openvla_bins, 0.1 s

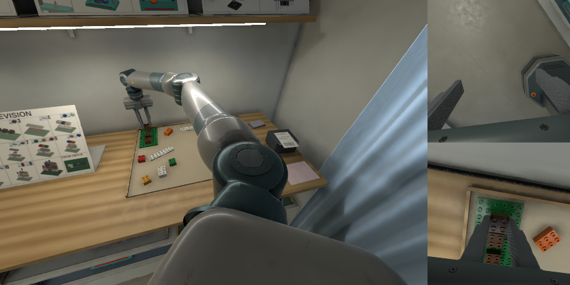R -384 -101 887, 0 75 66, 96 -18 21, 30. L -568 390 -213, 0 75 66, 30 -63 72, 128. Base. Head -72 41. Camera 579, 0 -75 -66

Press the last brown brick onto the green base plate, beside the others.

128 131 132 126 127 129 1 128 128 128 128 128 128 255 128 128 128 128 128
